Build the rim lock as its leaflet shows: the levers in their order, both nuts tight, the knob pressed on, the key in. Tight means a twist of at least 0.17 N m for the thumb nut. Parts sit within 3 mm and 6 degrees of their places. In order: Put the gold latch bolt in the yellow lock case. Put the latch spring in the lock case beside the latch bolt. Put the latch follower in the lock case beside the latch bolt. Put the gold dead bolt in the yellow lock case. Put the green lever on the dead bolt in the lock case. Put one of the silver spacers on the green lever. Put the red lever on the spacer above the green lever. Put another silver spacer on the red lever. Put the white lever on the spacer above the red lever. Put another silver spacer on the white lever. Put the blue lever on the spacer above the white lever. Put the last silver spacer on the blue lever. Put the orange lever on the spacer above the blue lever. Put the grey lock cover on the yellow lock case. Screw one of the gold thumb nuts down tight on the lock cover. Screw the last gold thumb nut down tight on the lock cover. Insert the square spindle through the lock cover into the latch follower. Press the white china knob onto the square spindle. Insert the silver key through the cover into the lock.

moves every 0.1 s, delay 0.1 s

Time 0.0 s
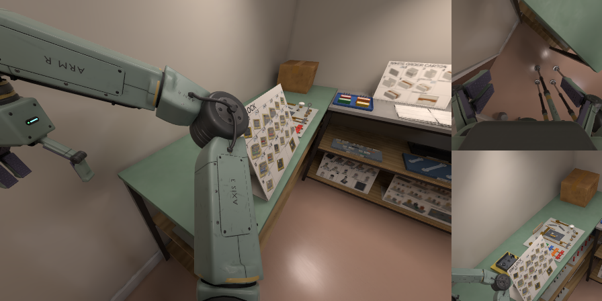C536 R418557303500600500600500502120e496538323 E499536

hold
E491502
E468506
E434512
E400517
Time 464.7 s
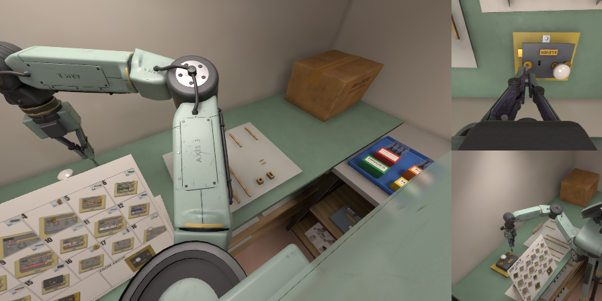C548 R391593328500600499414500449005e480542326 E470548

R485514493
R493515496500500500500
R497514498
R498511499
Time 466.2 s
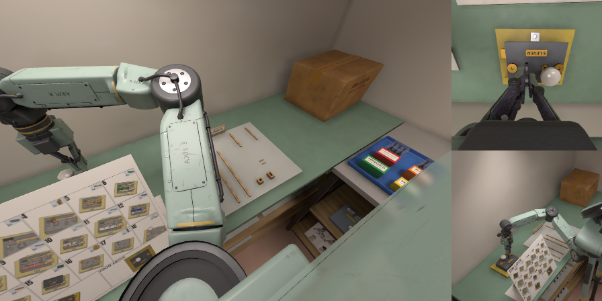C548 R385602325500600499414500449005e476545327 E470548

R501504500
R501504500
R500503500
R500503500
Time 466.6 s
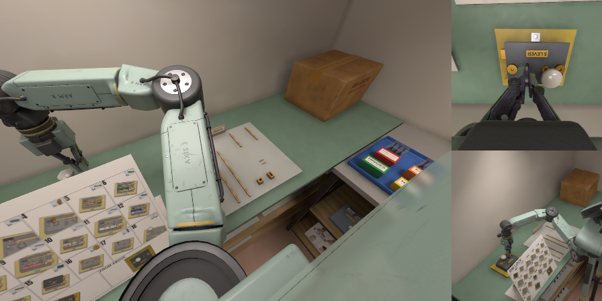C548 R386604325500600499414500449005e476546327 E470548

R500504500
R500505500
R500506500
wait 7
R500505500
R500504500
R500503500
R499502500
hold
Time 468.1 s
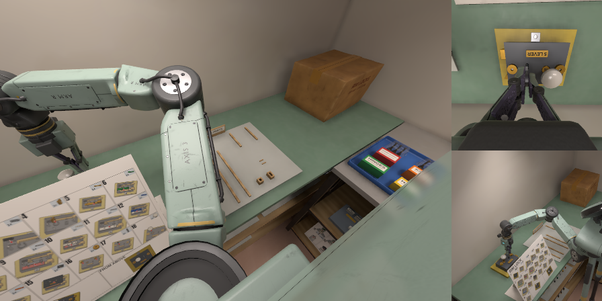C548 R386604325500600499414500449005e476546327 E470548

hold
hold
hold
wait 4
R500499500
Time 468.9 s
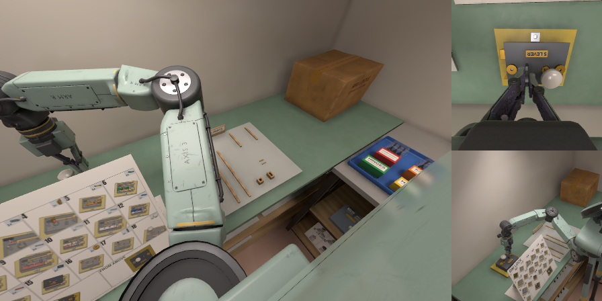C548 R385604325500600499414500449005e476546327 E470548

R500496500
hold
hold
hold
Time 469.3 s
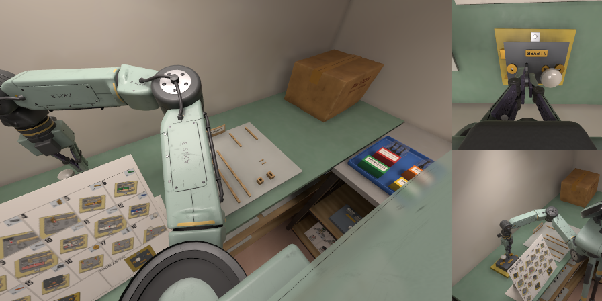C548 R385604325500600499414500449005e476546327 E470548

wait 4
R500501500
hold
R500502500
R500503500
hold
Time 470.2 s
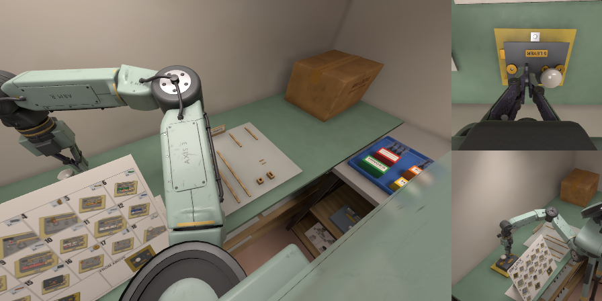C548 R385604325500600499414500449005e476546327 E470548

R500502500
hold
hold
hold
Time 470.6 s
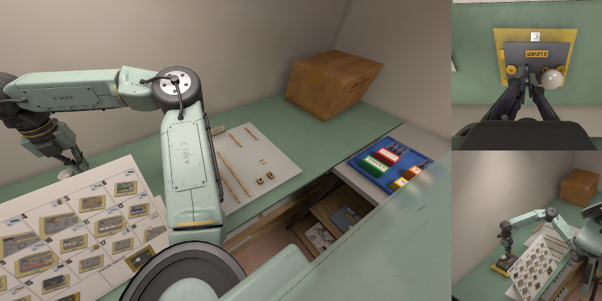C548 R385605325500600499414500449005e476546327 E470548

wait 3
R500501500
R500503500
R500506500
R500506500
R500506500
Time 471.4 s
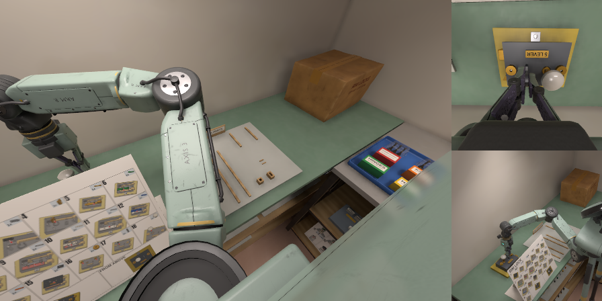C548 R385607325500600499414500449005e476547327 E470548

R500506500
R501506500
R501505500
R500504500
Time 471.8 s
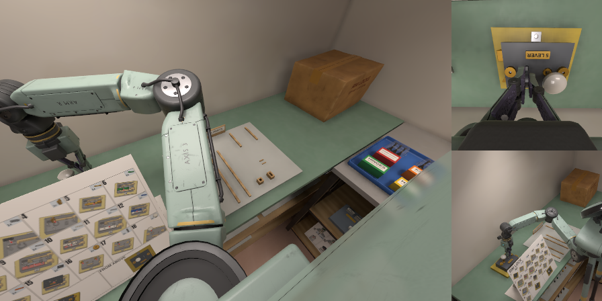C548 R386609325500600499414500449005e476548328 E470548

R500503501
R500502500
R500502500
hold
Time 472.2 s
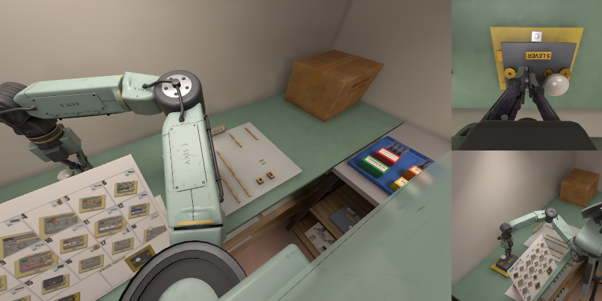C548 R385610325500600499414500449005e476549328 E470548

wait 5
R500500500
R500501500
R500502500
R500503500
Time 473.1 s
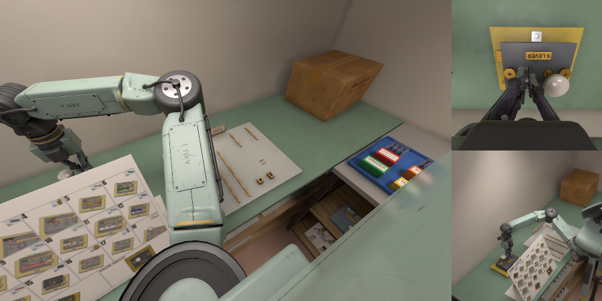C548 R385611325500600499414500449005e476549328 E470548

R500503500
R500503500
R500502500
R500502500
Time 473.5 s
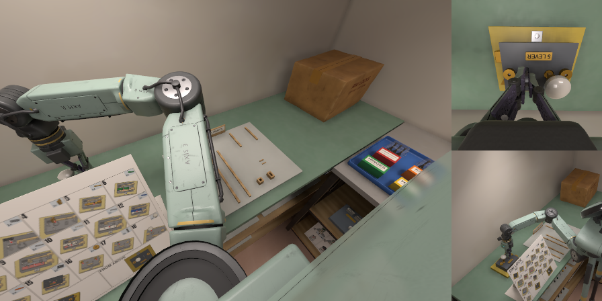C548 R385612325500600499414500449005e476550328 E470548

R500502500
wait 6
R500501500
R500500500
hold
hold
R500500500500500500514
R500500500500500500506
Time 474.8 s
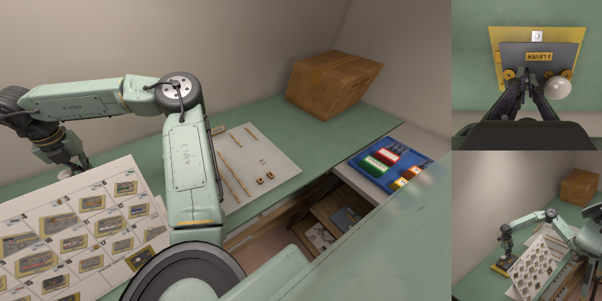C548 R385612325500600499414500449005e476550328 E470548

hold
hold
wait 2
R500498500
R500495500
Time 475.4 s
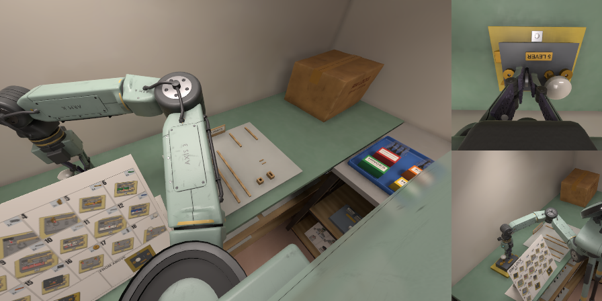C548 R385612325500600499414500449012e476549328 E470548

R500491500
R500488500
R500485500
R500483500500500500504
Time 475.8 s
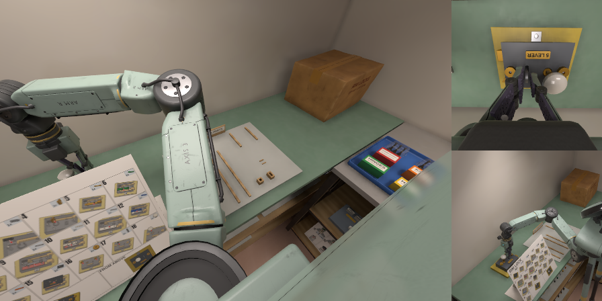C548 R385607325500600500414500449012e476547327 E470548

R501480500
R501478501500500500513
R502477501
R502477502500500500536
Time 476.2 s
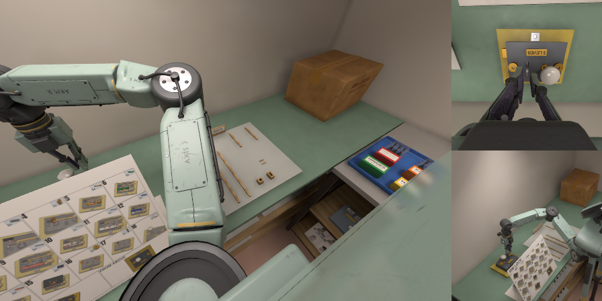C548 R386598325500600499414500449012e476544326 E470548

R503477502
R504478502500500500540
R504479503500500499540
R503480503500500500540
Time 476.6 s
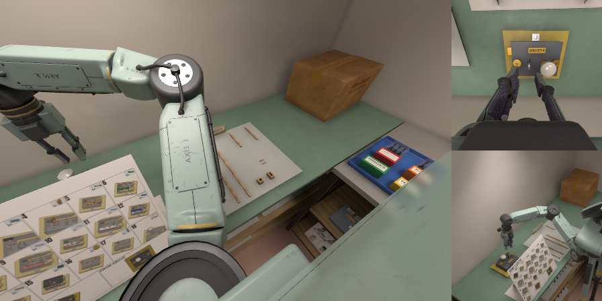C548 R387589326500600500414500449040e477540324 E470548

R502481501500500500540e499496498
R503483501500500500540e499501500
R502487501500500500540
R502492501500500500534
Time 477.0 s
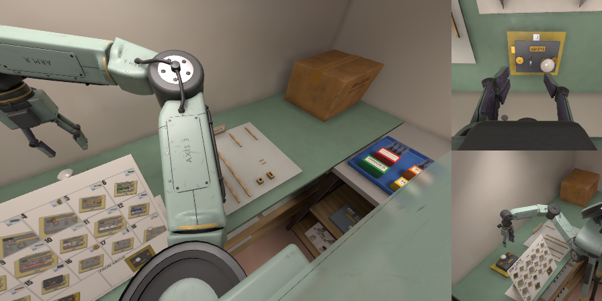C548 R388582327500600500414500449075e477538324 E470548

R501496501
hold
hold
hold
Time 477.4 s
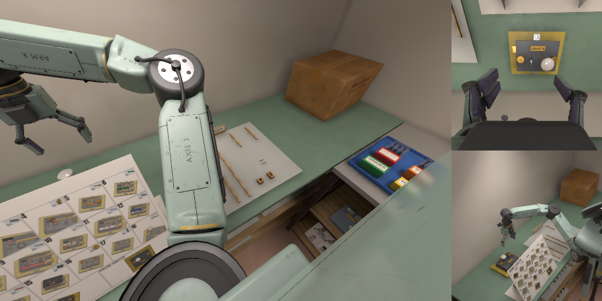C548 R389581327500600500414500449100e477538324 E470548

hold
hold
hold
hold
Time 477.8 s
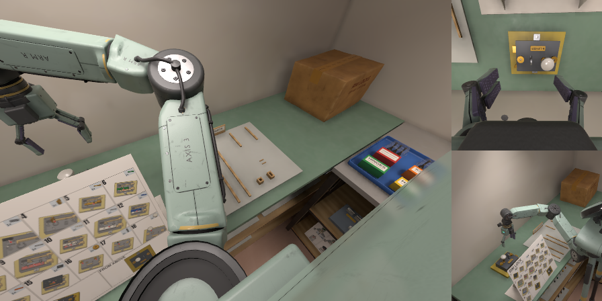C548 R389581327500600500414500449100e477538324 E470548

hold
hold
hold
hold
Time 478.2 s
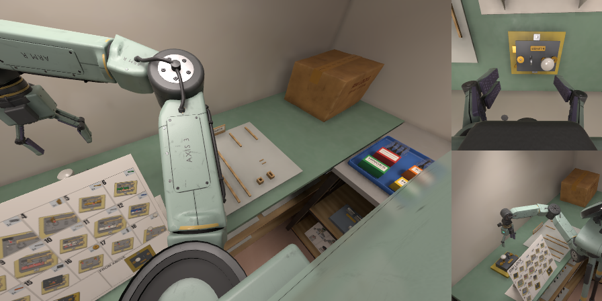C548 R389581327500600500414500449100e477538324 E470548

done
